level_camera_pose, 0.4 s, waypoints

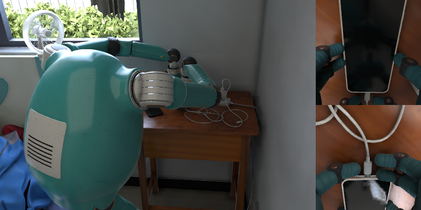R 91 834 1410, -10 99 -2, -83 -9 -55, 18, tips 0 -19 130, 12 16 130, -12 17 131. L 44 822 1494, 0 100 0, 88 0 47, 68, tips 0 44 145, 12 -41 146, -12 -41 146. Base. Camera 1585, -3 50 87, 100 5 0
R523709603490599498417491445018t500500500i500500500m500500500 L511705624500600500588500547068t500500500i500500500m500500500 B500500500

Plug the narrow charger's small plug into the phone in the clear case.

R523709602492600498416492446020t500499500i500502500m500501499 L511706623500600500588500547053t500469493i500524495m500527494
